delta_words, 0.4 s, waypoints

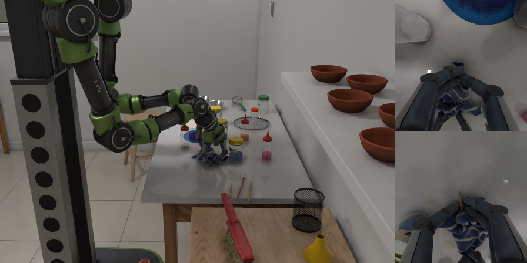R 56 710 1458, 0 100 1, -99 0 -16, 12, tips 0 -15 145, 12 14 147, -12 14 146. L 32 699 1589, 0 100 1, 97 0 25, 0, tips 0 2 141, 12 -3 143, -12 -7 145. Base. Camera 728, 0 37 93, 100 1 0

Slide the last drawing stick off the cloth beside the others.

R down 6 close 12t500512496i500491497m500491497 Lt500488494i500509496m500515493 B500500500
